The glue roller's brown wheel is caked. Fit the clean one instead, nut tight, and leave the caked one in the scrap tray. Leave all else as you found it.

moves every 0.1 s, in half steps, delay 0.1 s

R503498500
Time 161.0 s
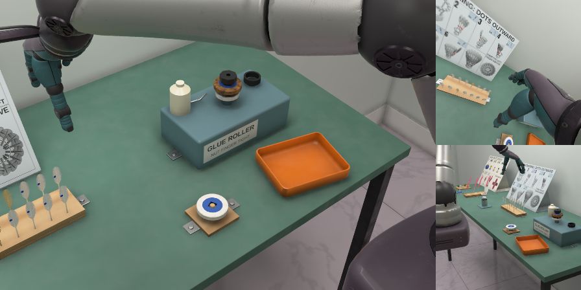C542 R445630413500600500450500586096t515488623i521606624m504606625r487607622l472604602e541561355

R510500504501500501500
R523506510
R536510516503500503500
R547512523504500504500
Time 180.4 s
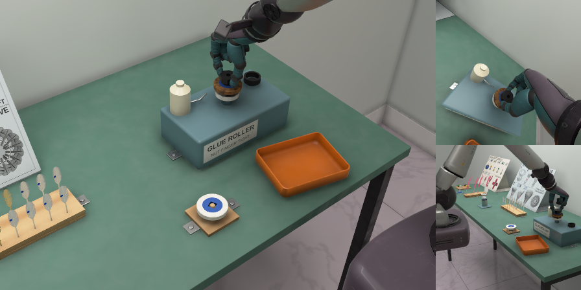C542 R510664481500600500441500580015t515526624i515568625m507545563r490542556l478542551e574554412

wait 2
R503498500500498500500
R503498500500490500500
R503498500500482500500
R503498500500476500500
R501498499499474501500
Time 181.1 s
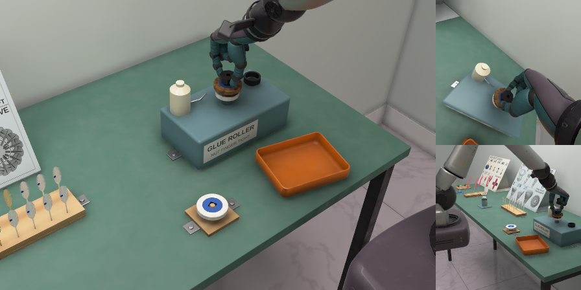C542 R511664481501600500434501575015t517526624i515567625m507545563r490542556l478542551e579555415

R501498499500474503500
R501498499500474503500
R501498499501472501500
R500498497500472500500t497527491
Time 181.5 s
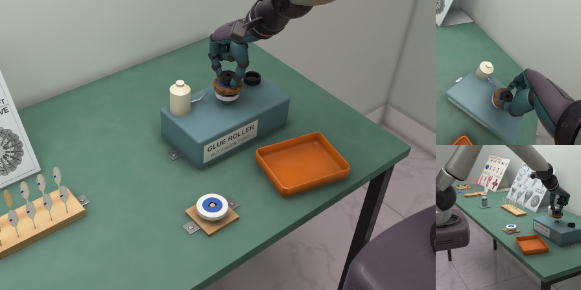C542 R511664481500600500423500564015t520527624i515567625m507545563r490542556l478542551e588558422

R501498499500472500500
R501498499500472500500t494526490
R501500499499472501500
R501500499499472501500
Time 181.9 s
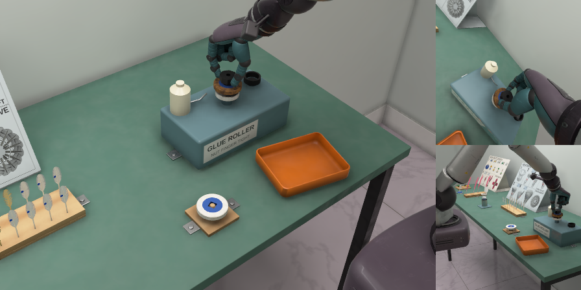C542 R511664481500600500414500551014t521527624i515567625m507545563r490542556l478542551e596563428

R501498499499472501500t492525491i505472489
R501498499500470500500
R501498499500470500500
R501498499500472500500
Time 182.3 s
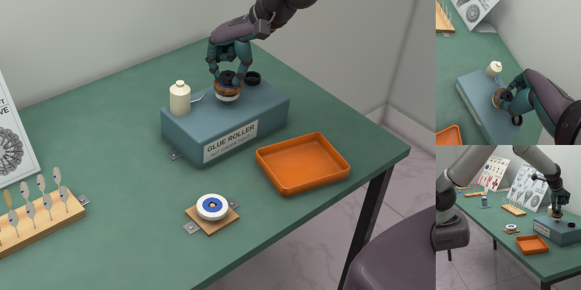C542 R511664481500600500407500536014t521527624i515567625m507545563r490542556l478542551e603569433

R503498500500472500500t491525491i505472489
R503498500500472500500
R501500501500472500500
R501500501500472500500
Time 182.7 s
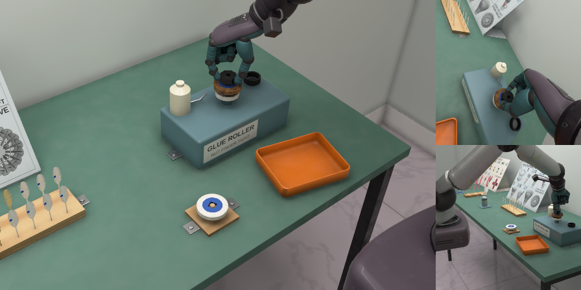C542 R511664480501600499402501520015t514526624i515566625m507545563r490542556l478542551e607575438

R503498500501472501500
R503498500501474501500
R503498500500474500500t501527491
R501498501500476500500
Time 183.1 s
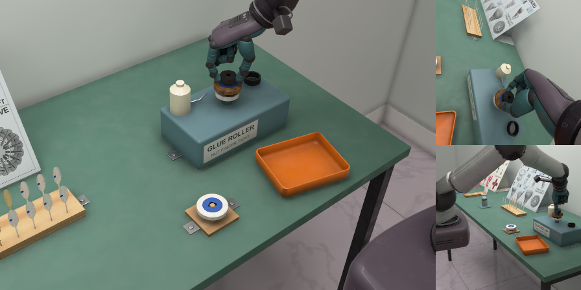C542 R511664480500600500400500504015t512526624i515566625m507545563r490542556l478542551e610581441

R501500501500482500500
hold
hold
Rt503527491i504474490
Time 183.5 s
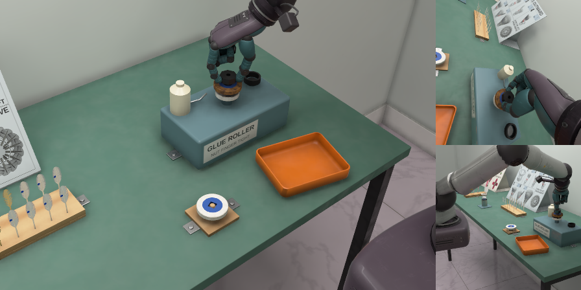C542 R511664480500600500400500496015t512526624i516566625m507545563r490542556l478542551e611584443

hold
R501498501500496500500
R501498501500478500500
R501498499500458500500t504528490
R503498497500442500500
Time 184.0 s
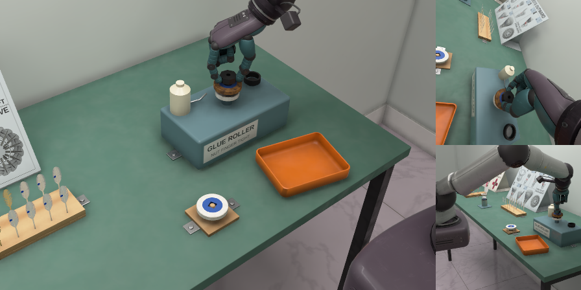C542 R511664480500600500401500489015t512526624i516566625m507545563r490542556l478542551e611585444

R503498497500436500500
R503498497500434500500
R503498497500432500500
R503498497500432500500
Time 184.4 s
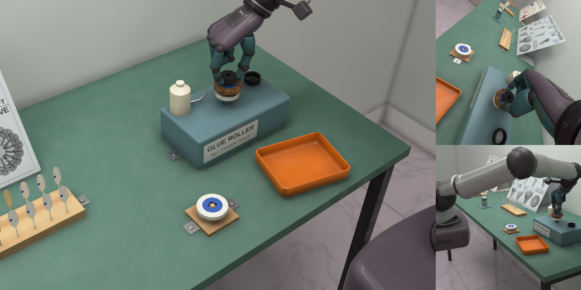C542 R512664480500600500414500448014t513526624i515566625m507545563r490542556l478542551e607597450

R501498496500432500500
R501498496499432499500t504527490
R501498496499430499500
R500498497500428497500
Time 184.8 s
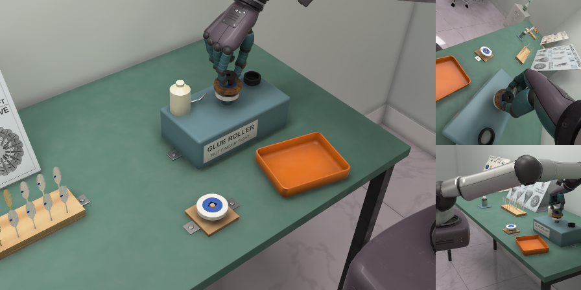C542 R512664480500600500442500419015t514526624i515566625m507545563r490542556l478542551e596603453

R500498497501424499500
R500498497501420499500
R500498497499432499500i504476491
R500498497500456497500
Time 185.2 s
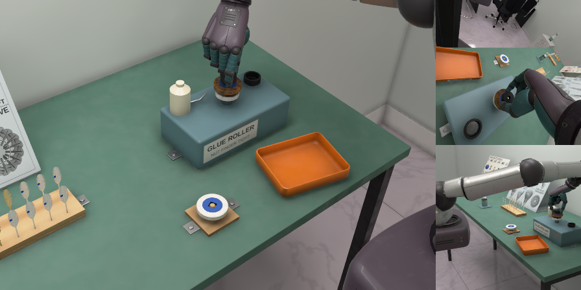C542 R512664481499600500482500402015t515525624i515565625m507545563r490542556l478542551e583607454

hold
R500498494
hold
hold
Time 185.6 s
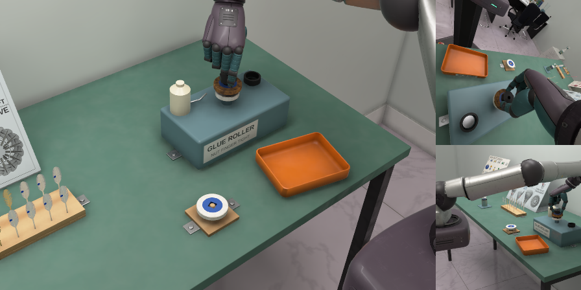C542 R512664481500600500491500400015t515525624i515565625m507545563r490542556l478542551e580607453

R501498499500500500500
hold
hold
R501496496
hold
R500494497
R501498499
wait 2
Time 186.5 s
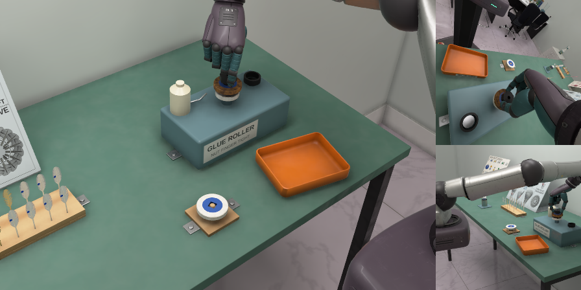C542 R513664481500600500491500400015t515526624i515565625m507545563r490542556l478542551e579607453

hold
hold
hold
hold
hold
hold
Rt502527491i504475490
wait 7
Rt501520494i503482494
Rt500506499i501495499
Rt500499500i500501500
Rt500497500i500503500
Rt500495500i500505500m500500501r500500501
Rt500493500i500508500m500499505r500498503l500500503
Rt500495500m500498507r500498506l501498505
